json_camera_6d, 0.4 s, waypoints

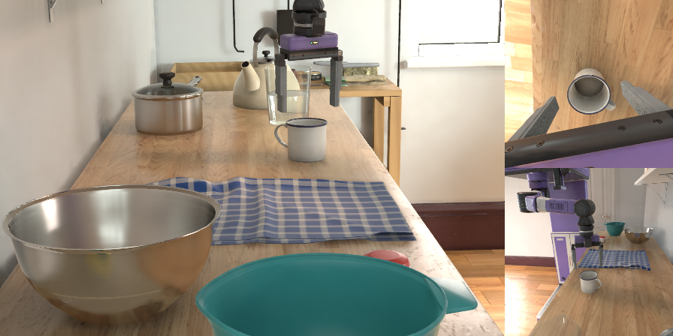R 117 -135 1749, 1 95 30, -92 13 -37, 110. Camera 424, -2 -97 -25
{"arm": {"position": [0.117, -0.135, 1.749], "rotation": [0.389, 0.273, -0.880, -0.921, 0.129, -0.368], "gripper": 0.110}}

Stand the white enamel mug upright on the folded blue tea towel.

{"arm": {"position": [0.115, -0.132, 1.766], "rotation": [0.541, 0.196, -0.818, -0.841, 0.147, -0.521], "gripper": 0.110}}
